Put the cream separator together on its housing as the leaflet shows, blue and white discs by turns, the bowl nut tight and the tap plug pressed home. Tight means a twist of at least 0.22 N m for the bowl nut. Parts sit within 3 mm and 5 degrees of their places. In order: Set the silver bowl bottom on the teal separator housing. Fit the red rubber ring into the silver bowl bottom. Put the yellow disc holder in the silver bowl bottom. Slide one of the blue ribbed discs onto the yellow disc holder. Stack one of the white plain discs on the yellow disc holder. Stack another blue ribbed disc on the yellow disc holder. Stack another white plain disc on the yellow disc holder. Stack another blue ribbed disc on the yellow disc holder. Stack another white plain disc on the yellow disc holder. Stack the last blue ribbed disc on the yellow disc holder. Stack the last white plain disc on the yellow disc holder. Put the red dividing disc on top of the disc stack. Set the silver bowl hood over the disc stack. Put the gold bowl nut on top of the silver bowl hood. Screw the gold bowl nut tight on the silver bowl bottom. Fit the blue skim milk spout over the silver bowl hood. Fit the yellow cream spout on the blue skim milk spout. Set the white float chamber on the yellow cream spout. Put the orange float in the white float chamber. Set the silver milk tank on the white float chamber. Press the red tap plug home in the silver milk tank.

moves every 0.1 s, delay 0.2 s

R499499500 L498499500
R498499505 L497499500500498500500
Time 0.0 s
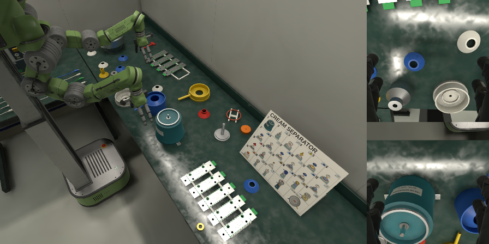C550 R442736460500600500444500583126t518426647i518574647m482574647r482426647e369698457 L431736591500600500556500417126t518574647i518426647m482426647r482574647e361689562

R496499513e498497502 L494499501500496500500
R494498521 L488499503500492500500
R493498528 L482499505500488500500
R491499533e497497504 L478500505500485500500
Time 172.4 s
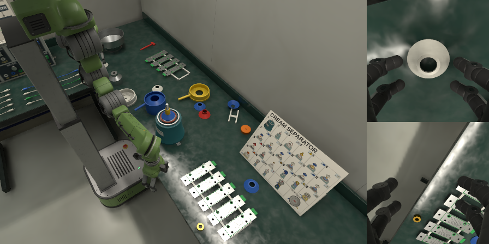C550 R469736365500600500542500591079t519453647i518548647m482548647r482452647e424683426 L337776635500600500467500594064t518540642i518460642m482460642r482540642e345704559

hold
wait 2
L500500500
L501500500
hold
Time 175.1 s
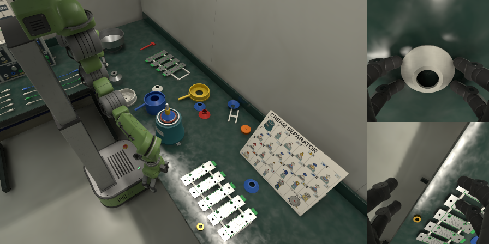C550 R469736365500600500542500591079t519453647i518548647m482548647r482452647e424683426 L338785635500600500467500594063t518539641i518460640m482460640r482539640e345705561

hold
Li500506499m500505499r500495499
Lm500504499
hold
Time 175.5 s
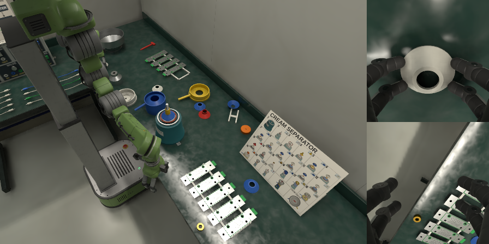C550 R469736365500600500542500591079t519453647i518548647m482548647r482452647e424683426 L338785635500600501467499594057t518536640i518464640m482465640r482536640e345705561

hold
L500500499
L500496499
L501493499
L504491497i500507499m500505499r500493499
L511491491500501500500t500497499m500506499
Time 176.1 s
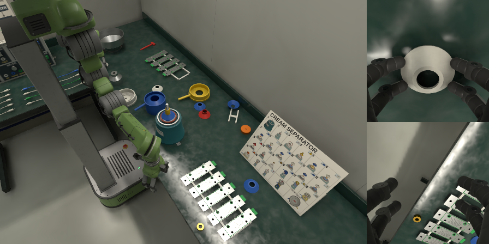C550 R469736365500600500542500591079t519453647i518548647m482548647r482452647e424683426 L338785635500600500467500594056t518535640i518464639m482465639r482536640e345705561

L517492486
L521493483500502500500r500492498
L523492483
L523493483499501499500
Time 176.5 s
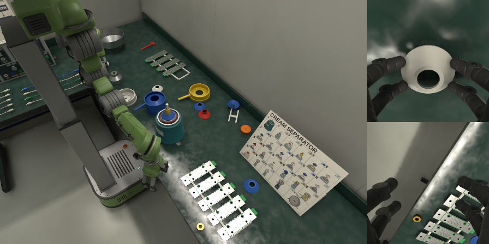C550 R469736365500600500542500591079t519453647i518548647m482548647r482452647e424683426 L342782632499600501468499595055t518535640i518464639m482465639r482536640e346705556

L522493483499501499500
L520492482499502500500
L519491482
L519490482500501499500
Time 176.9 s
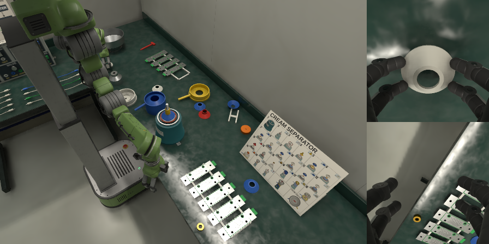C550 R469736365500600500542500591079t519453647i518548647m482548647r482452647e424683426 L352778625500600500469500595055t518535640i518464640m482465639r482536640e348706549

L518490482500501499500
L517488481499502499500
L516488479
L513487479499502500500
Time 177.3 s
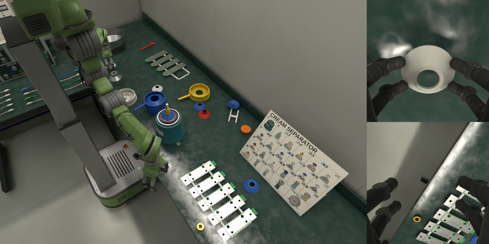C550 R469736365500600500542500591079t519453647i518548647m482548647r482452647e424683426 L360774617499600501471499596055t518535639i518464640m482465639r482536640e348706542

L511487478
L509486477500501499500
L509488476500501499500
L508490477
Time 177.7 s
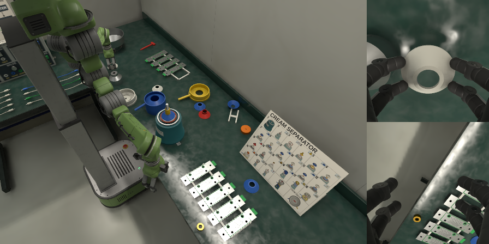C550 R469736365500600500542500591079t519453647i518548647m482548647r482452647e424683426 L366769609499600500474500597055t518535639i518464640m482465639r482536640e347706535

L507492479499501500500
L506495480
L506497480
L505498480
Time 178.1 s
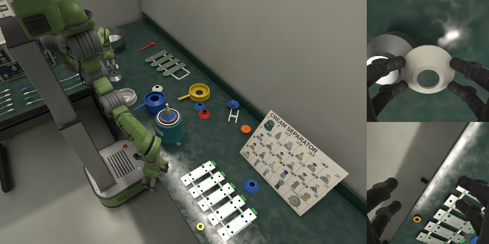C550 R469736365500600500542500591079t519453647i518548647m482548647r482452647e424683426 L370764599500600500475499597055t518535639i518464640m482465639r482536640e344705527

L505498481
L505499481
L504500481
L503503487
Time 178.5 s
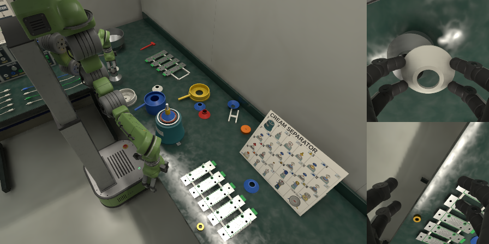C550 R469736365500600500542500591079t519453647i518548647m482548647r482452647e424683426 L373763591499600500475500597055t518535639i518464640m482465639r482536640e340703521

L501505493
L500507498
L500508500
L500509501
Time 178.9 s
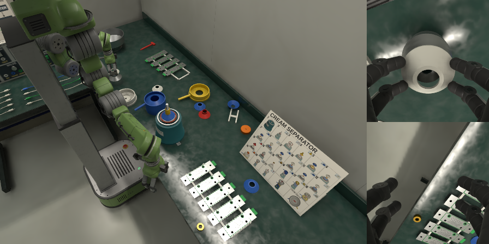C550 R469736365500600500542500591079t519453647i518548647m482548647r482452647e424683426 L374764585499600500475500597055t518535639i518464640m482465639r482536640e337703518

L499508500
hold
L499502500
hold
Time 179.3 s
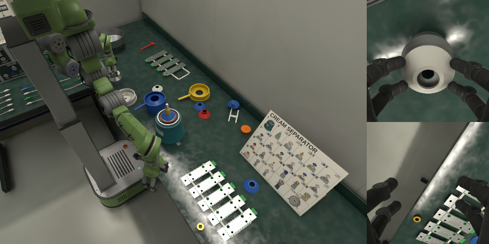C550 R469736365500600500542500591079t519453647i518548647m482548647r482452647e424683426 L374767584500600500475500597055t518535639i518464640m482465639r482536640e337703518

hold
L499501500
L499502500
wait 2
Lt500498500i500505499m500504500r500494499
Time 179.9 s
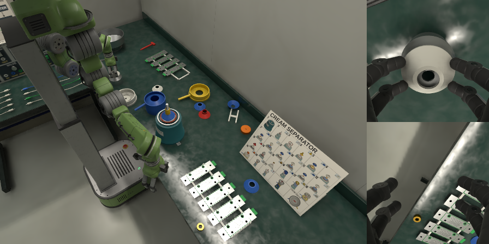C550 R469736365500600500542500591079t519453647i518548647m482548647r482452647e424683426 L374768584500600500475500597055t518535639i518464640m482465639r482536640e337703517

Lt500499500i500502500m500501500r500498500
Lt500500501i500499501m500499501r500500501
Li500498502m500498502r500501502
Lt500502504i500497504m500498504r500502504
Lt500503505i500497505m500497505r500503505
Lt500506507i500494506m500494506r500506506
Lt500507505i500494504m500494504r500507504
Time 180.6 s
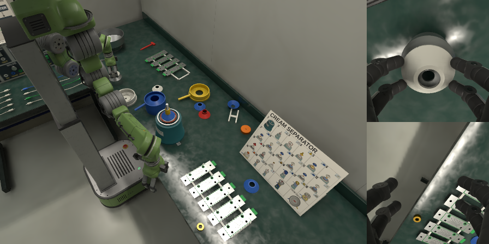C550 R469736365500600500542500591079t519453647i518548647m482548647r482452647e424683426 L374768584500600500475500597060t518537642i518461643m482462643r482539643e337703517

Lt500506501i500497501m500496501r500504501
Li500499500m500498500
hold
hold
hold
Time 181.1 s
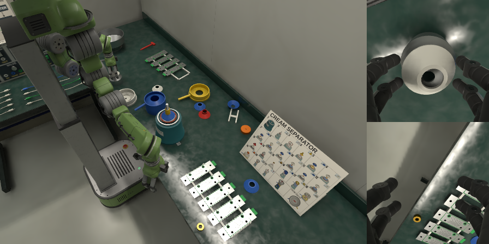C550 R469736365500600500542500591079t519453647i518548647m482548647r482452647e424683426 L374768584500600500475500597074t518545647i518455647m482456647r482545647e337703517

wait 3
L499501501
hold
Lm500499500
L499500501
hold
hold
L499500501499500499500
L499500501498500498500
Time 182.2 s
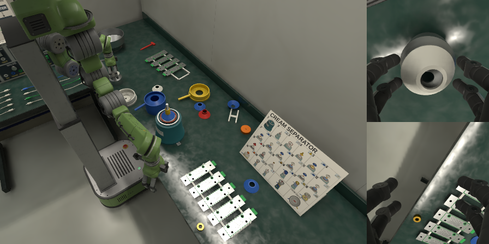C550 R469736365500600500542500591079t519453647i518548647m482548647r482452647e424683426 L374768584500600500475500597074t518545647i518455647m482455647r482545647e337703517

L499500501497500498500
L498500502496500497500
L498500502494500496500
L498500503493500496500
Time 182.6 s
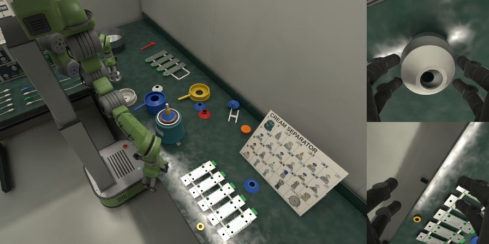C550 R469736365500600500542500591079t519453647i518548647m482548647r482452647e424683426 L374768584502600497475503597074t518545647i518455647m482455647r482545647e338704518

L499500503494500496500
L499500502495500496500
L499500501496500497500
hold
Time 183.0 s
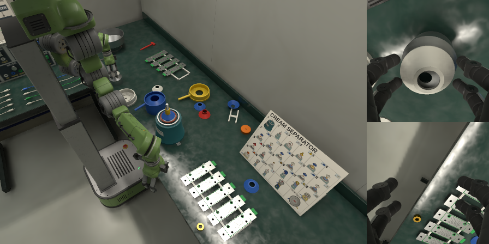C550 R469736365500600500542500591079t519453647i518548647m482548647r482452647e424683426 L374768585507599489476512596074t518545647i518455647m482455647r482545647e341704520

L499500500499500500500
L499500500499500500500
hold
hold
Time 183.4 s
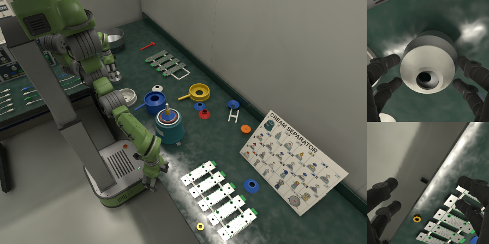C550 R469736365500600500542500591079t519453647i518548647m482548647r482452647e424683426 L374768585510598485476517596074t518545647i518455647m482455647r482545647e342704522

Lt500497498i500502498m500502498r500497498
Lt500495495i500505495m500505495r500495495
Lt500498500i500503500m500503500r500497500
Lt500495500i500507500m500507500r500493500
Lt500495499i500507499m500506500r500493499
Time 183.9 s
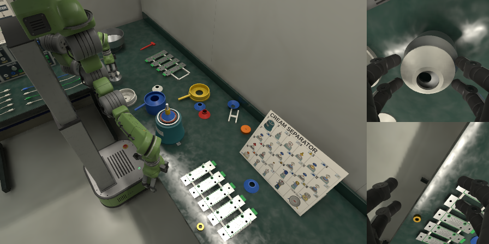C550 R469736365500600500542500591079t519453647i518548647m482548647r482452647e424683426 L374768585510598485476517596068t518542644i518458645m482458645r482542645e343704522

hold
hold
hold
L499500501501500500500
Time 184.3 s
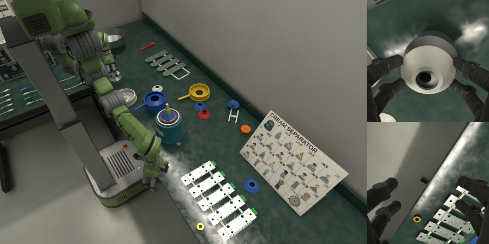C550 R469736365500600500542500591079t519453647i518548647m482548647r482452647e424683426 L374768585510598485476517596063t518539643i518460644m482461645r482539644e343704522

L499499501502501501500
L500499500503501502500
L500498500503501502500
L500497500504501502500
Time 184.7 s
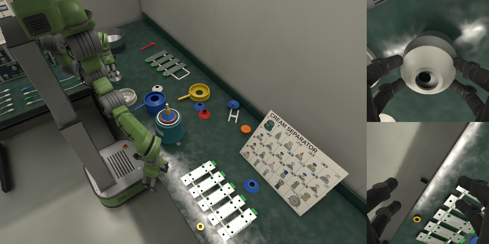C550 R469736365500600500542500591079t519453647i518548647m482548647r482452647e424683426 L374768585509599486476516596063t518539643i518460644m482461645r482539644e342704521

L500497500505501503500
L500498499505501503500
L499497500505501503500
L499497500505501503500
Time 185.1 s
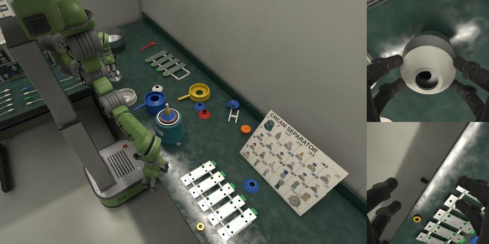C550 R469736365500600500542500591079t519453647i518548647m482548647r482452647e424683426 L374767585505600492477509597063t518539643i518460644m482461645r482539644e340704520

L500498500504501502500
L499499500502501502500
L499499501502501501500
hold
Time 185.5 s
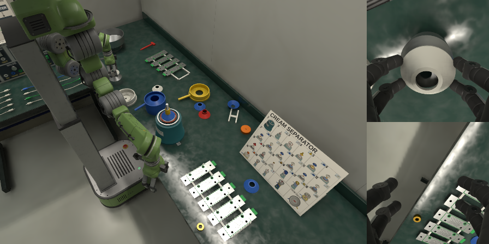C550 R469736365500600500542500591079t519453647i518548647m482548647r482452647e424683426 L374766585501600499478502598063t518539643i518460644m482461645r482539644e338703518

L500500500500500500500
hold
L499500501
hold
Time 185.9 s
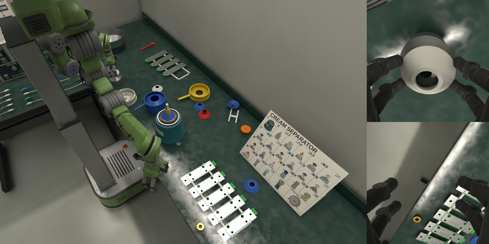C550 R469736365500600500542500591079t519453647i518548647m482548647r482452647e424683426 L374766585500600500479500598063t518539643i518460644m482461645r482539644e337703517

hold
hold
L500501500
L500503500
L500503500
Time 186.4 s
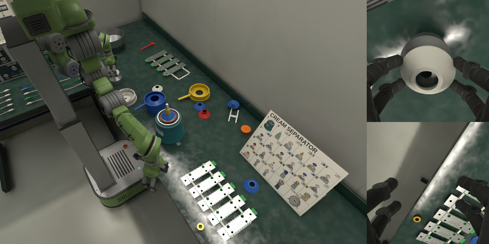C550 R469736365500600500542500591079t519453647i518548647m482548647r482452647e424683426 L374766585500600500479500598063t518539643i518460644m482461645r482539644e338703517

L499503500
L499503500
L500503500
L500503500
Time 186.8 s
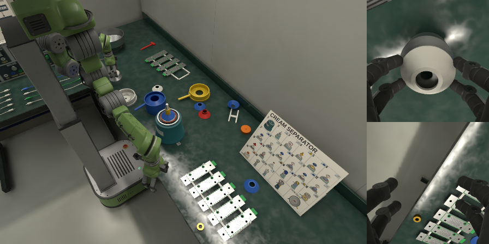C550 R469736365500600500542500591079t519453647i518548647m482548647r482452647e424683426 L374767585500600500479500598063t518539643i518460644m482461645r482539644e337703517

L500503500
hold
hold
hold
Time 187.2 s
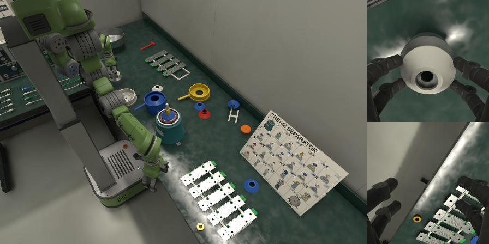C550 R469736365500600500542500591079t519453647i518548647m482548647r482452647e424683426 L374768585500600500479500598063t518539643i518460644m482461645r482539644e337703517

L499495500
L498490501
L499487501
L500487501
L503488500
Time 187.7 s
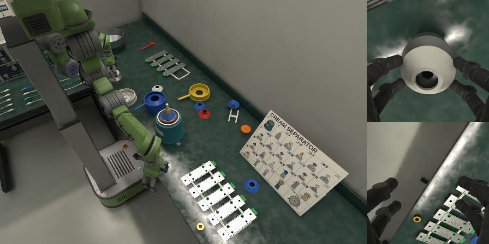C550 R469736365500600500542500591079t519453647i518548647m482548647r482452647e424683426 L374765584500600500479500598063t518539643i518460644m482461645r482539644e337703517

L507490500500502500500
L514493500500505500500
L521496499500507500500
L527497499500508500500
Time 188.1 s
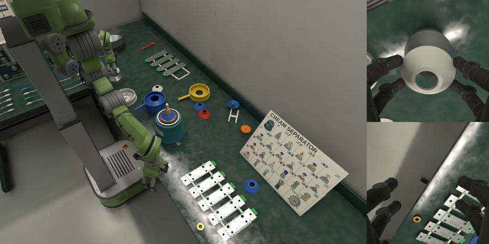C550 R469736365500600500542500591079t519453647i518548647m482548647r482452647e424683426 L376761584500600500481500598063t518539643i518460644m482461645r482539644e337702518

L530498499500509500500
L532499499499510500500
L531499499499510499500
L531498499499510499500
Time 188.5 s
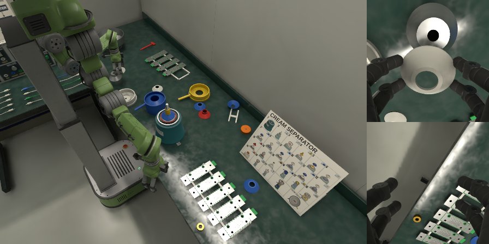C550 R469736365500600500542500591079t519453647i518548647m482548647r482452647e424683426 L388760584499600501493499600063t518539643i518460644m482461645r482539644e338703524

L530498499500510499500
L530498498500509499500
L531498497500509499500
L531497497500509500500
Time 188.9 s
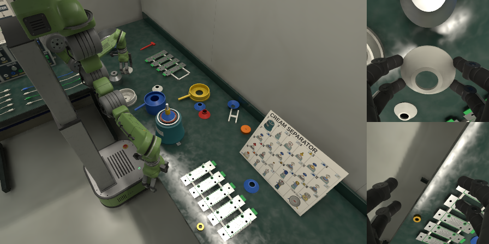C550 R469736365500600500542500591079t519453647i518548647m482548647r482452647e424683426 L401759583499600500508500600063t518539643i518460644m482461644r482539644e343704532

L531497497500510500500
L531498498499510499500
L531498498499510499500
L530498498500509499500
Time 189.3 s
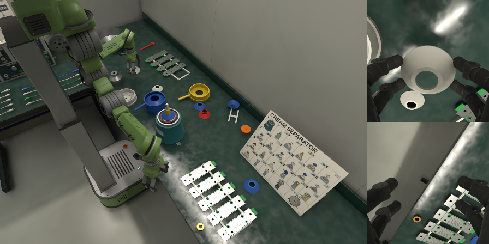C550 R469736365500600500542500591079t519453647i518548647m482548647r482452647e424683426 L414758582499600501521500598063t518539643i518460644m482461644r482539644e350704538

L530498499500509499500
L529498500500509499500
L528497500500509500500
L522497499500508500500
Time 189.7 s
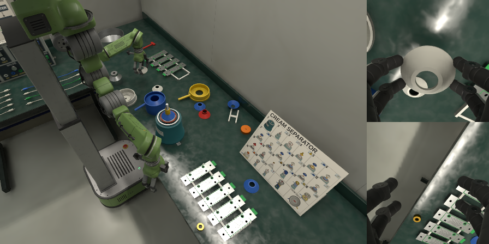C550 R469736365500600500542500591079t519453647i518548647m482548647r482452647e424683426 L427758581499600500534500594063t518539643i518460644m482461644r482539643e360703543

L515497499500505499500
L507498499
L502499500500501499500
hold
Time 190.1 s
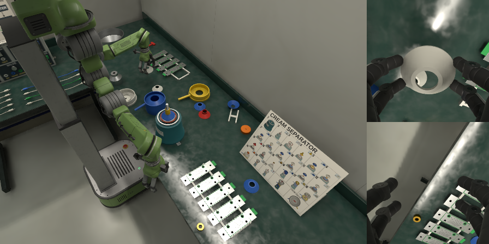C550 R470736365500600500542500591079t519453647i518548647m482548647r482452647e424683426 L436757581499600500543500590063t518539643i518460644m482461644r482539643e368702546

L498500500
hold
hold
L505499495
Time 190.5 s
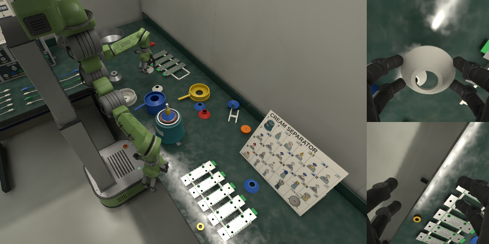C550 R469736365500600500542500591079t519453647i518548647m482548647r482452647e424683426 L436757581500600500543500590063t518539643i518460644m482461644r482539643e368702546

L511498488500502500500
L518497482500503500500
L523496478500503500500
L525495475500503499500
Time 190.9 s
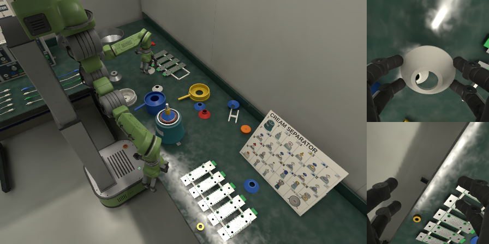C550 R469736365500600500542500591079t519453647i518548647m482548647r482452647e424683426 L440757577499600500545500589063t518539643i518460644m482461644r482539643e370701546

L526495474499504499500
L525496475499504499500
L525496475500504500500
L525496475500503499500
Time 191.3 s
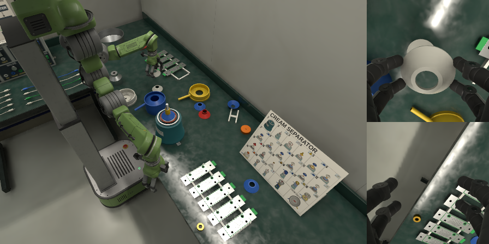C550 R469736365500600500542500591079t519453647i518548647m482548647r482452647e424683426 L451755567499600500549500587063t518539643i518460644m482461644r482539643e376700545

L526496475499503499500
L525496475499504499500
L525495474500504499500
L525496474500504499500
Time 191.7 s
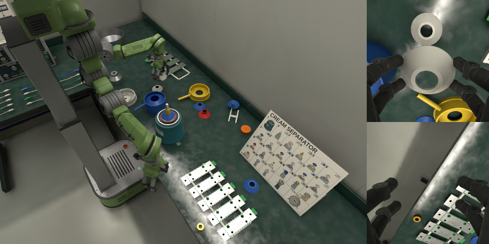C550 R469736365500600500542500591079t519453647i518548647m482548647r482452647e424683426 L462754557499600500553500585063t518539643i518460644m482461644r482539643e385697543

L524495474500504500500m500503499
L523493474500504500500t500504499i500495499m500496498r500505499
L521490473499503499500m500495498
L518488473499504499500
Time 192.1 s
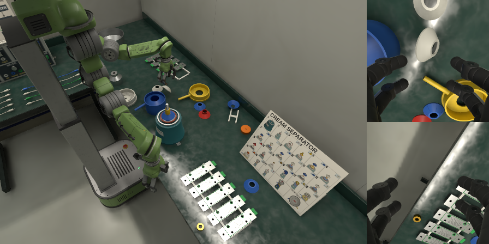C550 R469736365500600500542500591079t519453647i518548647m482548647r482452647e424683426 L473752546499600501558500581055t518537643i518465643m482465644r482535643e395692540

L515487473500504499500
L511486473500504499500
L508484474500503499500
L506482475499503500500
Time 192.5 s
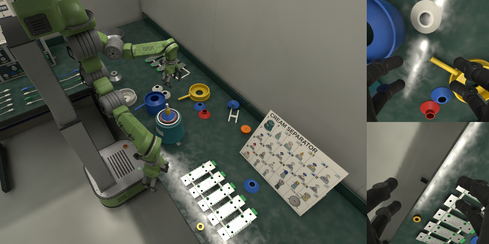C550 R469736365500600500542500591079t519453647i518548647m482548647r482452647e424683426 L481748535500600501563500578065t518541642i518460642m482460642r482540642e403686536

L504481475499503500500
L503479475500504500500
L502478476500504500500
L502479476500503500500
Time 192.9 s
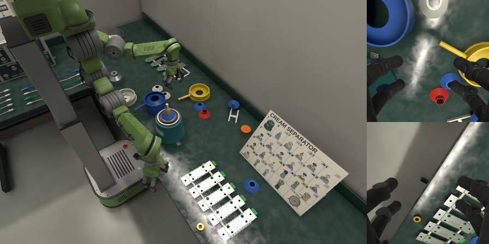C550 R469736365500600500542500591079t519453647i518548647m482548647r482452647e424683427 L484741524500600500566500575065t518541642i518460642m482460642r482540642e407682531

L502481475500503500500
L502480475500503500500
L501480474499503500500
L500479475499503500500
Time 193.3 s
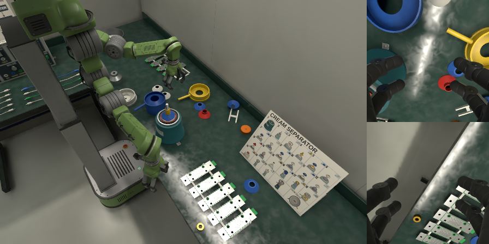C550 R469736365500600500542500591079t519453647i518548647m482548647r482452647e424683427 L485733513500600501570500572065t518541642i518460642m482460642r482540642e409678526

L499481475500504500500
L498482474500504500500
L497485472500504500500
L495488472499503500500
